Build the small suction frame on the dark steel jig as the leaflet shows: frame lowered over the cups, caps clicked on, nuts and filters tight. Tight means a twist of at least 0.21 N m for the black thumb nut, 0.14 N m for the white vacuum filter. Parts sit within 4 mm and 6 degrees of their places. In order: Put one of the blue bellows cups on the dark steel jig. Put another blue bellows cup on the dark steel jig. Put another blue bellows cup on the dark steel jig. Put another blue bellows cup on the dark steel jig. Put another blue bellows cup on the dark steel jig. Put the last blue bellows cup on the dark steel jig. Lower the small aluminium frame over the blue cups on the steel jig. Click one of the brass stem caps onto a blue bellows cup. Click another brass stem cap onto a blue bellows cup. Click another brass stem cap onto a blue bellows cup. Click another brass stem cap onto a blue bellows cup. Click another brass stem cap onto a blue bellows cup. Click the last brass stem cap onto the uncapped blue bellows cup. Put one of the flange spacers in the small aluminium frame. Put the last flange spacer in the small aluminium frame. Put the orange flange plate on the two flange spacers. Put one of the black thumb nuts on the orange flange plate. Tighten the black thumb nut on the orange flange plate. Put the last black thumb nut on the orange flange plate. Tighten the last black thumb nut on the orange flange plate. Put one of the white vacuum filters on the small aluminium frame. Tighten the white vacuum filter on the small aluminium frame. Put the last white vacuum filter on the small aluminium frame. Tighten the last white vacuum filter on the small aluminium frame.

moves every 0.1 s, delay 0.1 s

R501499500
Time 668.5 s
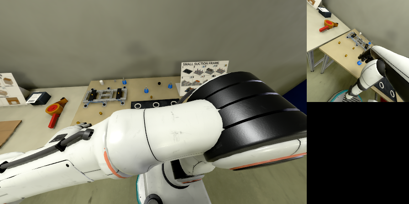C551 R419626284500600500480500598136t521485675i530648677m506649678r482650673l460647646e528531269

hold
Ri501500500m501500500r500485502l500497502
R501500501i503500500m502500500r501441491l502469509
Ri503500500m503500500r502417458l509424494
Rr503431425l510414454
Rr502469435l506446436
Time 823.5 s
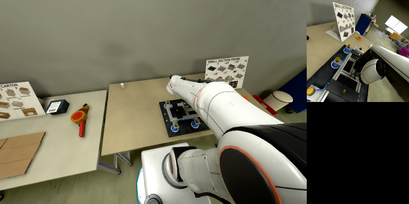C551 R562644364504599512597494522008t522551676i533583678m509579678r485561580l469559573e535532254

hold
hold
R500499501
R499500501
R499500501
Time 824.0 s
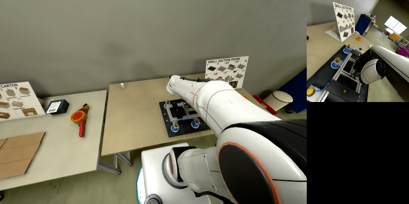C551 R562644364504599512597493522009t522551677i534583678m509579678r485561580l469559573e535532255

hold
hold
R502502499t499509497i499496499
R502504499t499510497
R501507500
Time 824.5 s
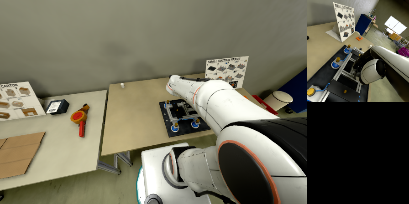C551 R562645364504599512597493521009t522551676i534583678m509579678r485561580l469559573e535532256

R500509500
R500506500
hold
hold
R501510500
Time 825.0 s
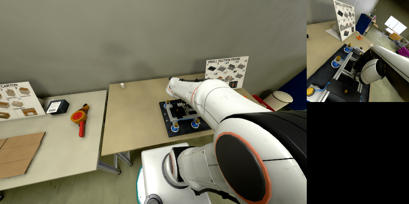C551 R562647364504599512597494522009t521551676i534583678m509579678r485561580l469559573e535531257

R501521500500501500500
R501523500t500510497m499494497
R501518499t500511497
R501509499t500512497i499495499m500493497
R500503499m500495498
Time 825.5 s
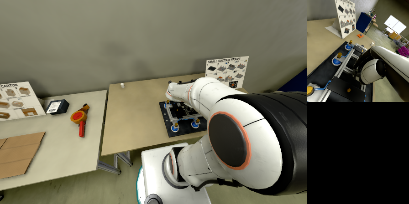C551 R563656364504599512598493521008t521551677i534582678m508578677r485561580l469559573e535531264

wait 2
R501502499t500509497i499497498m500496498
R502501500t500503499i500499499m500499499
Rt500499500i500501500m500501500
R501499500t500499500i500502501m500502500
R501489500t500499500i500503501m500503501
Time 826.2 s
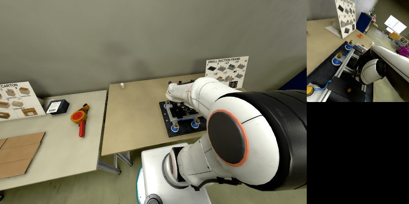C551 R563656364504599512598494521011t521549677i534583678m509579677r485561580l469559573e535531264

R502476500500499500500t500499500i500503500m500503500
R510466503499493501500t500496500i500505500m500507500r500499502l500499502
R520463507498486501500t500499499i500502500m500504500r500497504
R531473511498484500500t500494499i500506500m500508500r501496505l502496504
R539486515498485500500t500494500i500506500m500508500r500498508l502497505
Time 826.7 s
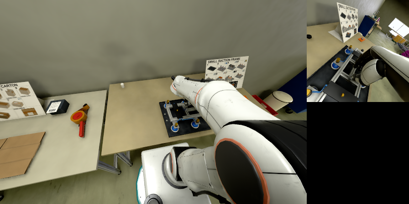C551 R569641367501599510594495535020t521545677i534588678m509586678r486558583l468558575e532532253

R545495517498486500500l502497505
R548498517499486499500r500499504l500501506
R547501517500487499500r500500503
R545503518500487499500r500500503l500501504
R542503516500488498500
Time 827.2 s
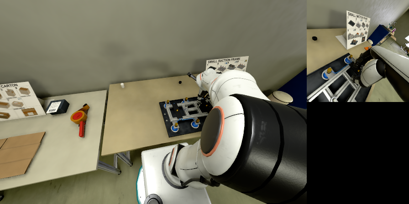C551 R593640376498600506581499559033t521539677i534594678m509593678r486556591l469556583e532531267

R539502513500490498500r500501502
R537503512500490499500
R536508513500489499500r500500501
R535511514500489498500
R532514513500490498500
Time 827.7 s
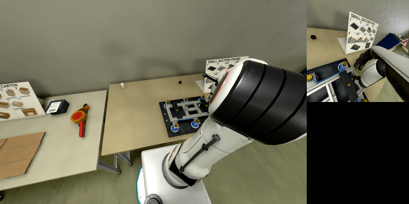C551 R611642383498600503567499574033t521539677i534594678m509593678r486557593l470556585e541531279

R531517510500489499500
R531520509500489499500
R532526510500488499500
R530531511500487499500
R522530509500489499500
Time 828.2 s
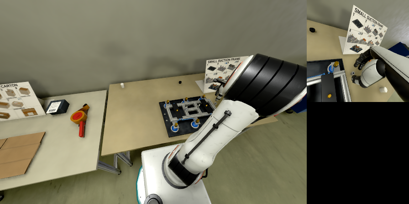C551 R631654390499600500547501588033t521539677i534594678m509593678r486557594l470556585e560539296

R512522506501492499500
R505512503
hold
hold
hold
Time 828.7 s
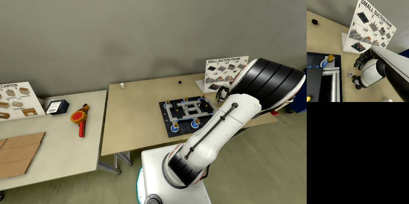C551 R637662392500600500538500592033t521539677i534594678m509593678r486557594l470556585e566542300

R498500500500500500500
hold
R499504500
R499512500
R500521500
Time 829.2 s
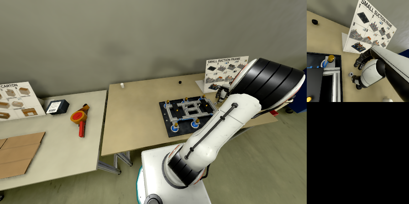C551 R637664393500600500538500592033t521539677i534594678m509593678r486557594l470556585e567543301

R501527500
R501525499t500506500i500494500m500496500
R500517499
R499508499t500506500i500494500m500496500
Rt500505500i499494500m500495500
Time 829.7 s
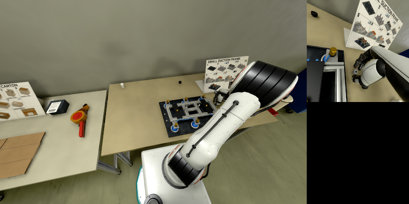C551 R637675393500600500538500592025t521544677i534589678m509590678r486557594l470556585e571547304

Rt500505500i500494500
Rt500505500i500494500m500495500
Rt500505499i500494499m500495500
Rt500500499i499499499m500495500
Rm500495500
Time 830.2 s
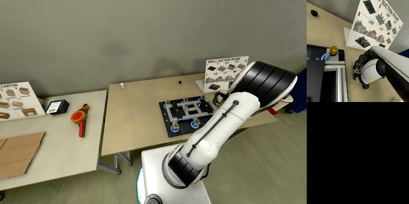C551 R637676393500600500538500592012t521549677i534582679m509584678r486557594l470556585e571547305

Rt501506499i499497499m500500499
Rt502511498i499494499m500500499r500501497l501500497
Rt501512497m500499498r500500496l501501496
Ri499493498m500497498r500500496
R499499499r500500496l501501496
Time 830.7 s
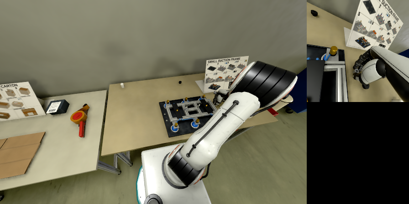C551 R637676393500600500538500592010t520551676i534582679m509582677r486557590l470556581e571547305

R498499499r500500496
Rt503508498m500497499r500501496l500501497
Rr500501496l500501497
Rr500501496l500501497
R500497499t503509498i498493498r500501496l500501497
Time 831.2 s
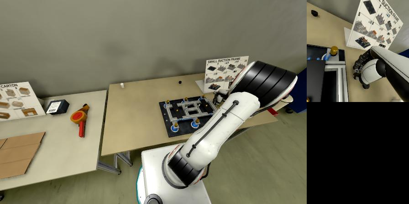C551 R637676392500600500538500592009t520551676i534582678m509582677r486558584l470558576e571547305

R500489499500501500500m500496499l500501497
R499479499500502500500r499501498l500501497
R494466498500505500500t503510497i499492497r499502498
R487458496500507500500t503511496
R479457491500508500500t503512496r500502499
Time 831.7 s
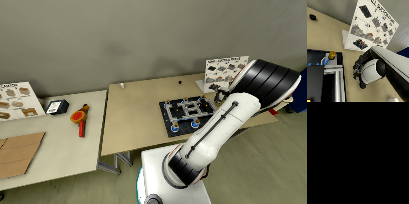C551 R636667392500600500542500591009t520551677i534581679m509581677r486559580l469559572e566543301

R472462486499509500500
R464470482499510500500m500496498
R460476481499509501500
R458482480499508501500
R457486479499508501500
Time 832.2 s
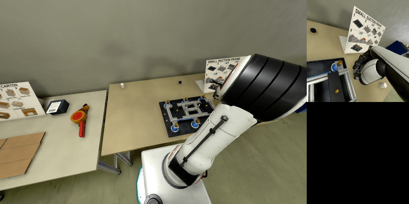C551 R618648384500600501558499581008t520552676i535581678m509581677r486561579l469560572e544532282

R455490479499508501500
R454491480498507501500
R455492480498507501500
R458494480498507501500
R468501484499506501500t504511497i498492497
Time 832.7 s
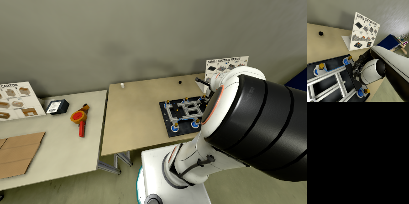C551 R597642374500600502568499573008t520552676i535581678m509581677r486561579l469560572e532531266

R480508490499505501500
R491508496
R497504499
hold
hold
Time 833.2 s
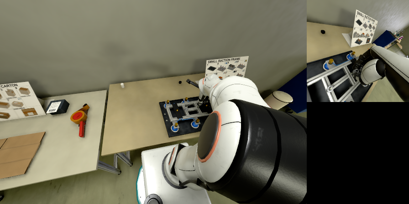C551 R587644369500600501574499568008t520551676i535581678m509581677r486561579l469560572e529531259

hold
hold
R500501500
hold
hold
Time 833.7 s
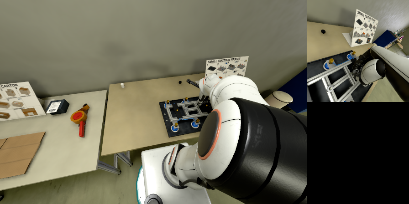C551 R587644369500600500574500568008t520551676i535581678m509581677r486561579l469560572e529531260

hold
R499501500
R498502501
R499502501
R500501500
R500504500
